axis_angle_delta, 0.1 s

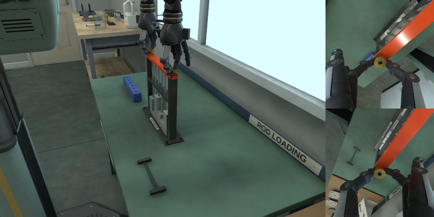R 448 -53 296, 0 0 -100, 78 62 0, 22, tips 0 -22 144, 23 84 143, 0 18 146, -23 78 145. L 446 197 296, 0 0 -100, -76 -65 0, 23, tips 0 22 144, 23 -89 140, 0 -18 146, -23 -83 143. Base. Camera 158 -751 570, 30 82 -49, 94 -35 -1

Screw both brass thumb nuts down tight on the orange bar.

right position: 0.2 -0.1 -0.1; rotation: 0.00 0.00 -1.00 16.5; gripper: 0.7; thumb: 0.0 1.6 -0.6; index: 0.0 0.5 -0.3; middle: 0.0 -2.4 -1.0; ring: 0.0 0.0 0.0
left position: 0.2 -0.1 0.0; rotation: 0.00 0.00 -1.00 16.5; gripper: 0.8; thumb: 0.0 -1.6 -0.6; index: 0.0 -0.1 0.0; middle: 0.0 2.5 -1.1; ring: 0.0 -0.5 -0.4
base: 0.0 0.0 0.0
